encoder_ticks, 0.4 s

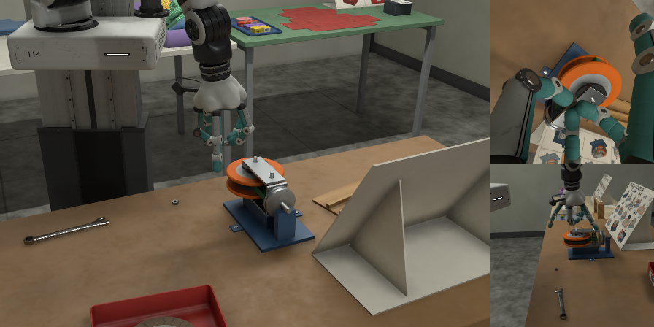R joints -50 29 120 14 27 -59, 344 378 162, -2 13 -99, -12 98 14, 9, tips 0 -13 132, 93 -30 143, 7 10 132, -8 10 132, -97 -31 142. Torso joints 861. Camera 1439 381 664, -89 3 -45, 3 100 1
1482,2378,3412,2202,2351,1377,9,0,-13,132,93,-30,143,7,10,132,-8,10,132,-97,-31,142,861

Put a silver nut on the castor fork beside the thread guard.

1447,2424,3357,2284,2338,1340,0,0,-11,130,93,-30,143,6,9,130,-6,8,130,-102,-32,138,861
